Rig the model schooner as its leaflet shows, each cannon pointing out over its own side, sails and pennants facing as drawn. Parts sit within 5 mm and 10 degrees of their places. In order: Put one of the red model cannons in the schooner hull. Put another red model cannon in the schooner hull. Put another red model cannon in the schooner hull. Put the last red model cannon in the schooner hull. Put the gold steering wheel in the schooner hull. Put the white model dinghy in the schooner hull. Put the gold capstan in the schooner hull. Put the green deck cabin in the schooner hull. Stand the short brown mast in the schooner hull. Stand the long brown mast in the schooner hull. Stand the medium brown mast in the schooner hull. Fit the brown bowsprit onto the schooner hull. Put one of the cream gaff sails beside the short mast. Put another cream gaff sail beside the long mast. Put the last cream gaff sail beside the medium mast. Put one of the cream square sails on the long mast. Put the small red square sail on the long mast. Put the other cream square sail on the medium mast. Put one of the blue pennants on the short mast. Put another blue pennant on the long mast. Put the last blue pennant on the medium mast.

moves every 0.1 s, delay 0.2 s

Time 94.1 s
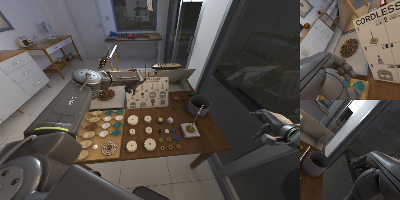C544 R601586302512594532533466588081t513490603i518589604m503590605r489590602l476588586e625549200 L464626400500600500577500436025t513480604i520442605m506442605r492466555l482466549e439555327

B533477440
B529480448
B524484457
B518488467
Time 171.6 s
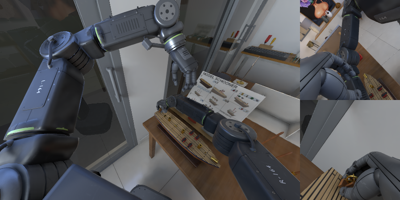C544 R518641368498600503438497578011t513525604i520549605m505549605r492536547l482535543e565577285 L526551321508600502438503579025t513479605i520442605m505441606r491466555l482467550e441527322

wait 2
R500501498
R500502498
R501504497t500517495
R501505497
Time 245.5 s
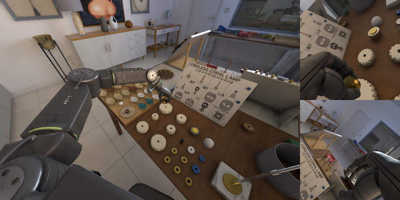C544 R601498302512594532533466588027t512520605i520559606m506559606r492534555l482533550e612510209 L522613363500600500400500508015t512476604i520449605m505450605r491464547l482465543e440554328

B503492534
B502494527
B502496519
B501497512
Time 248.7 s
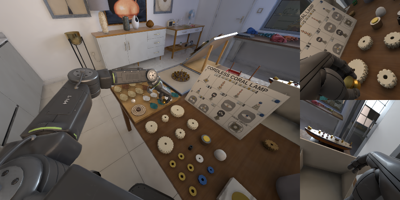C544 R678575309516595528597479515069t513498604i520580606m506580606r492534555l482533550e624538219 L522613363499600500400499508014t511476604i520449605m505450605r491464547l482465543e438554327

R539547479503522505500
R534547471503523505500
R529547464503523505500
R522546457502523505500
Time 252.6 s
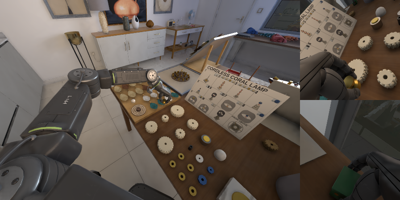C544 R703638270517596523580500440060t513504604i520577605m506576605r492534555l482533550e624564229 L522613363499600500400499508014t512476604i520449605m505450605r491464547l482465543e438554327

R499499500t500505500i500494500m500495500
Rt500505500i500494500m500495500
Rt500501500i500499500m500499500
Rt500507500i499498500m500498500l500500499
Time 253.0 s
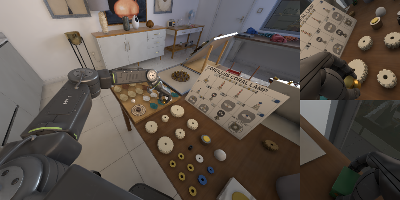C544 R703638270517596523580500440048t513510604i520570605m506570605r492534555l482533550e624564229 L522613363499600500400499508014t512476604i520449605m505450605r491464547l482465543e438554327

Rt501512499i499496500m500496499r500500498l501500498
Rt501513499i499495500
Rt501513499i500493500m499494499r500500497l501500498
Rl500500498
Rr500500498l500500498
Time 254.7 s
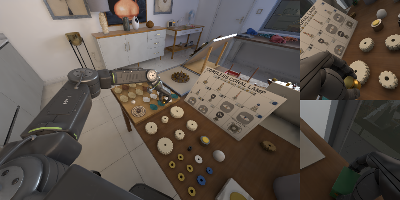C544 R703638270517596523580500440046t512511604i520569606m505569605r491534548l482535543e624564229 L522613363499600500400499508015t511477604i520449605m505450605r491464547l482465543e438554327

R498462499e501467500 L499463499t501489497i499504499e501468500
R498463499e501468500 L498464499e501469500
R498467499e500471501 L498467499e502471500
R499470499e499474503 L499471499e502473500
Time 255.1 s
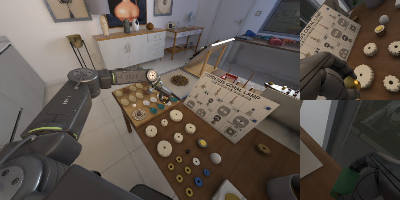C544 R703637270517596523580500440046t512511604i520569605m505569605r491535547l482536543e624564229 L522612363499600500400499508015t511477604i519450605m505450605r491464547l482465543e438554327

R499471499e499474503 L499472500e503473500
R499470499e499473503 L499471500e503473500
R498470499e499473502 L499470499e502472500
R498469499e499473502 L499470499e502472500
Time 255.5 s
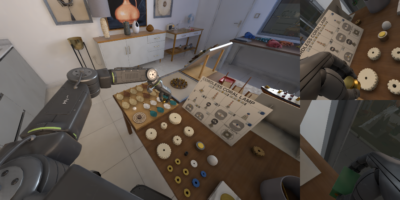C544 R703637270517596523580500440046t512511604i520569605m505569605r491535547l482536543e624563229 L522611363499600500400499508015t511477604i519449605m505450605r491464547l482465543e438554327

R498469499e499473503 L498470499e502472500
R498470499e499472503 L498471499e502472500
R498470499e499472503 L498471499e502472500
R498470499e499473503 L499471499t502489497e502472500
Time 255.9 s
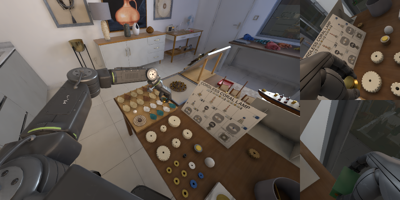C544 R703637270517596523580500440046t512511604i520569605m505569605r491535547l482536543e624562228 L522611363499600500400499508015t511477604i519449605m505450605r491464547l482465543e438552327

R498469499e499473503 L499470499e502472500
R498470499e499473503 L499471499e502473500
R498469499e499472503 L498470499e502472500
R498469499e499472503 L498470499e502472500
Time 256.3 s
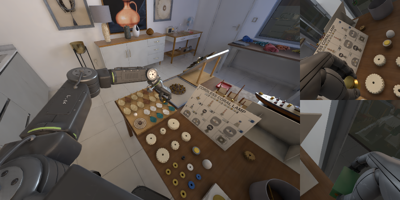C544 R703637270517596523580500440046t512511604i520569605m505569605r491535547l482536543e624563228 L522611363499600500400499508015t512477604i519449605m505450605r491464547l482465543e438553327

R498469499e499472503 L498470499e502472500
R498470499e499473504 L499471499e503472500
R498469499e499473503 L499470499e503472500
R498469499e499473503 L499470499e503472500
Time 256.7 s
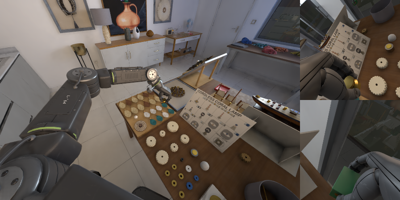C544 R703637270517596523580500440046t512511604i520569605m505569605r491535547l482536543e624563228 L522611363499600500400499508015t512477604i519449605m505450605r491464547l482465543e438553327

R498470499e499473503 L498471499e502472500
R498473499e499474505 L498473499e502473500
R498476499t502513498r500501500e498478506 L498477499e503477500
R498481500e498482506 L499482499e503481501
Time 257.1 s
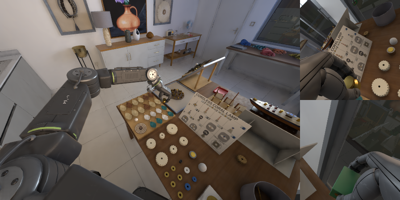C544 R703637270517596523580500440046t512511604i520569605m505569605r491535547l482536543e624563228 L522611363499600500400499508015t512477604i519449605m505450605r491464547l482465543e438553327

R498486499e498488505 L499487499e503487501
R498492499
hold
hold
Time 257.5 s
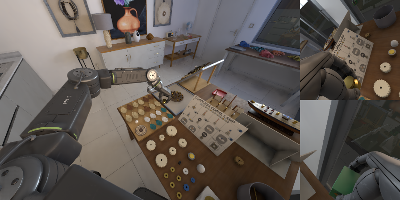C544 R703638270517596523580500440046t513511604i520569605m505569605r492536547l482536542e624564229 L522613363499600500400499508015t512477604i519449605m505450605r491464547l482465543e438554327

hold
R494496509500496499500t501515498i499492499m500493499 L498496490500496500500
R490494520499492497500t501517498i499491500m500492499 L497492480501491499500
R485492536499486496500 L497487466501486499500
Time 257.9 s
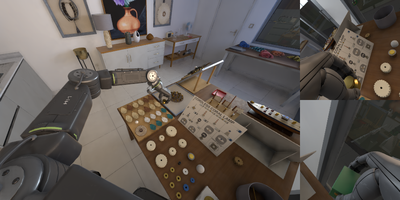C544 R703639270517596523580500440046t513511604i520569605m505569605r492536547l482536542e623565229 L522613363499600500400499508015t512477604i519449605m505450605r491464547l482465543e438555327

R481490547498481494500i500491499 L496484456501482499500t501487496i499505498m500508496e477467492
R477490556498478494500t500517497 L493483451501479498500t501486496i499506498m500509496e479461490
R474491561498477494500 L490485450500478498500t501484495i499507497e482462489
R471490562498477494500 L484490453499478498500
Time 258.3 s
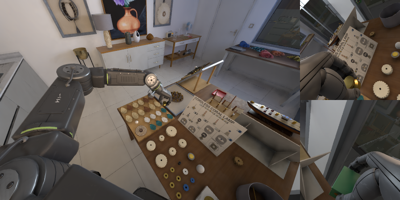C544 R700637280517596524588496452045t513511605i520569606m505569605r492536547l482536542e623563231 L521610354500600502400500494015t512476604i519449605m505450605r491464547l482465543e431548325

R467488560498478494500 L478497457499478498500i499507498
R462485557498479494500 L471506464500479498500
R457482554498479494500 L466513470500479498500
R452479548498479494500 L458521477500480498500
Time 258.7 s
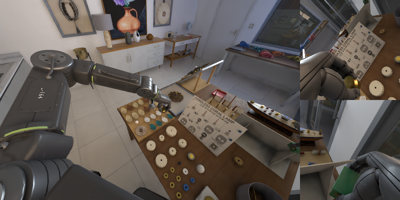C544 R691634302517595526597489477045t512511605i520569605m505569605r492536547l482536542e621562239 L517606338501600503405502468014t512476604i519449605m505450605r491464547l482465543e424538321

R448476542498480494500 L450528482501480498500
R444473533498481495500 L446533487501481499500
R440470524499482495500e504480494 L445537489501483499500
R438468513499482496500 L446540491500484499500
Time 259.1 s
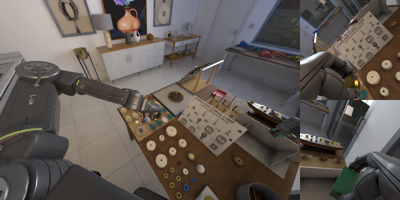C544 R676628319518595527598481502045t512511604i520569605m505569605r492536547l482536542e621559242 L504613329503600504416504446014t512476604i520449605m505450605r491464547l482465543e411545316

R437467503498482496500 L448541491500484499500t501487496i499506498
R438467495498482496500t502517497 L448543490501484500500t501490497i499505498m500508496
R440467488498482496500 L449543488501484500500t501489497
R442468481498481496500 L450542484501483499500i499504499m499507497
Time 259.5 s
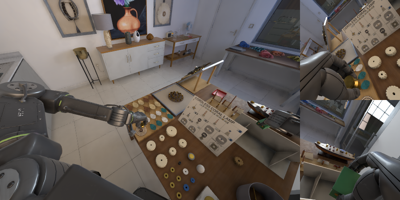C544 R658619326518594529595476520045t512511604i520569605m505569605r492536547l482536542e623552237 L488624327504600505427506432014t512476604i520449605m505450605r491464547l482465543e397556305

R443468475497480495500e506489467 L451541479501482499500
R445468471497479495500e505489464 L453538473501481499500t501489497
R447468469497478495500 L457534469501481499500
R450470470497477495500 L466526472501483499500e492509484
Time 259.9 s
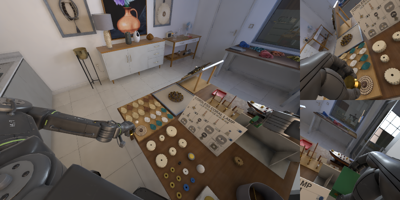C544 R638607322517594530587471541045t513511604i520569605m505569605r492536547l482536542e625548227 L471639323504600506441507419015t512477604i519449605m505450605r491464547l482465543e388562294

R454472472497477495500 L476517477501487500500
R459475473496476494500 L487509486500492500500
R463477475496476494500
R467479477497477494500
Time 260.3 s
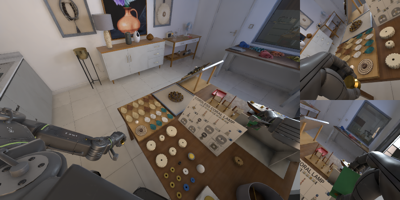C544 R618595312515594532569467565045t513511604i520569605m505569605r492536547l482536542e626546215 L456651313504600508462509408015t512477604i519449605m505450605r491464547l482465543e385564289

R470481480497478495500
R476484484497482496500
R482488489498486497500
R489492493499491498500 L499500499
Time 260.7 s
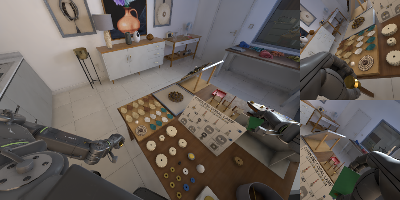C544 R607589305514594532549465580045t513511604i520569605m505569605r492536547l482536542e626548205 L455652312503600508465509407015t512477604i519449605m505450605r491464547l482465543e385565288

hold
hold
R500500499
L500499499
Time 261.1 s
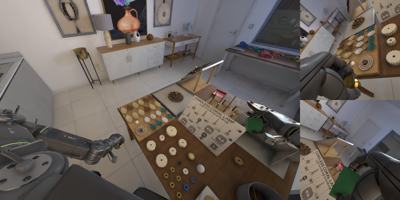C544 R601585302513594532534465588045t513511604i520569605m505569605r492536547l482536542e625549201 L455652312503600508465509407015t512477604i519449605m505450605r491464547l482465543e385565288

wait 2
Lt499489497i499505498
R500500498
R501500498
hold
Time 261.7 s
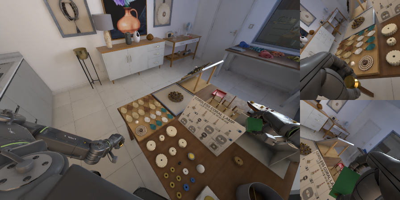C544 R601585302512594532533465588045t513511604i520569605m505569605r492536547l482536542e625549201 L455652312503600508465509407015t512477604i519449605m505450605r491464547l482465543e385565288

R500500498
hold
hold
B498502498
B492509492
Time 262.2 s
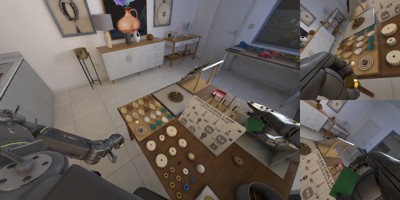C544 R601585302512594532534465588045t513511604i520569605m505569605r492536547l482536542e625550201 L455652312503600508465509407014t511476604i519449605m505450605r491464547l482465543e385565288

Lt501490498 B484519484
R495497497500500500500 B477528476
B470536469
B465543463
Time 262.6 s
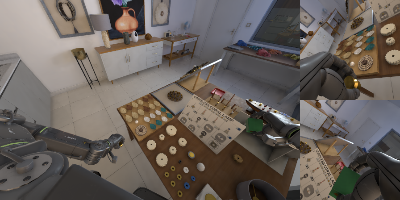C544 R600586301512594532534466588045t513511604i520569605m505569605r492536547l482536542e623550199 L454652311503600508465508407015t511477604i519449605m505450605r491464547l482465543e382565287

B462547460
B461549458
B461548458
Lt502489497 B463546460
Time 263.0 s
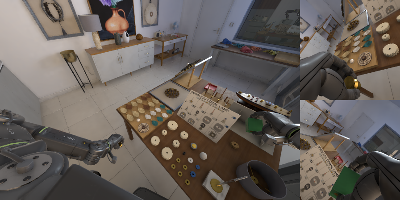C544 R601585302512594532534466588045t513511604i520569605m505569605r492536547l482536542e625550201 L455652312503600508465509407015t511477604i519449605m505450605r491464547l482465543e384565289

B467541464
B472535470
B478527477
B485517485
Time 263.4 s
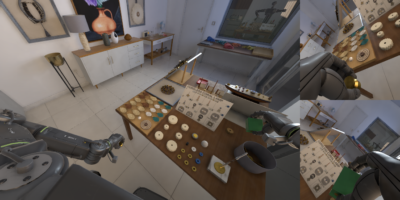C544 R602585302512594532534466588045t513511604i520569605m505569605r492536547l482536542e626550201 L455652312503600508465509407015t512477604i519449605m505450605r491464547l482465543e386565289

B493507493
B499503498
B502506499
B502511498
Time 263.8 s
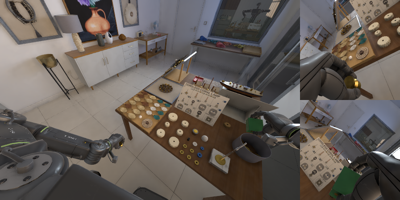C544 R602585302512594532534465588045t513511604i520569605m505569605r492536547l482536542e628550201 L456652312504600508465509407015t512477604i519449605m505450605r491464547l482465543e387565289

B502516497
B503521496
B504526495
Lt500489497 B505530493
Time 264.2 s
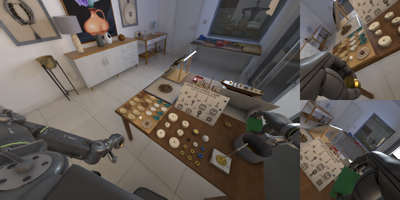C544 R601586302511594532534466588045t513511604i520569605m505569605r492536547l482536542e624550201 L454652312503600508465509407015t512477604i519449605m505450605r491464547l482465543e383565288

B506534492
B506538492
B507543491
B507547490
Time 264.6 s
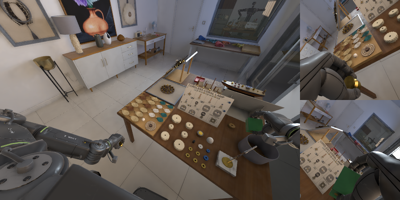C544 R601585302512594532534466588045t513511604i520569605m505569605r492536547l482536542e625550201 L455652312503600508465509407015t512477604i519449605m505450605r491464547l482465543e385565289

B508550489
B509553489
Rt503517497i499491499 B509556488
B509558487
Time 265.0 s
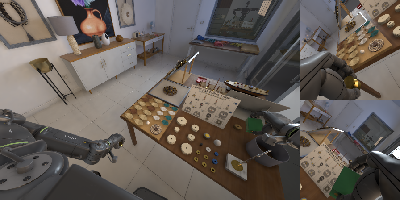C544 R601585302512594532534466588045t513511604i520569605m505569605r492536547l482536542e625550201 L455652312503600508465509407015t512477604i519449605m505450605r491464547l482465543e384565289

R499499499 B510561487
B510563486
B511564486
Rt500517497 B511566486
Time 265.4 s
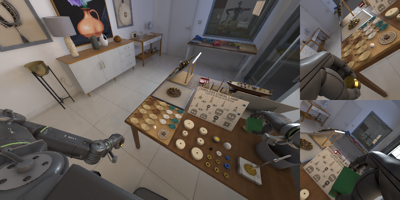C544 R601585302512594532534466588045t514511604i520569605m505569605r492536547l482536542e625550201 L455652312503600508465509407015t512477604i519449605m505450605r491464547l482465543e384565289

B511567486
B511568485
B511568485
B511568485
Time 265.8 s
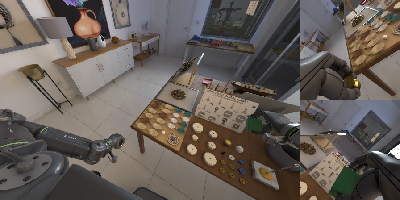C544 R601585302512594532534466588045t514511604i520569605m505569605r492536547l482536542e625550201 L455652312503600508465509407015t512477604i519449605m505450605r491464547l482465543e385565289

B511568485
B511567485
B511566486
B511564486
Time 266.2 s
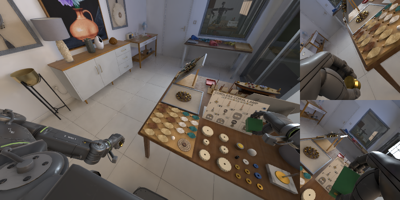C544 R601585302512594532534466588045t514511604i520569605m505569605r492536547l482536542e625550201 L455652312503600508465509407015t512477604i519449605m505450605r491464547l482465543e385565288

Rt499517497 Lt499489497i500504499 B510562486
B510560487
B509558488
B509556488
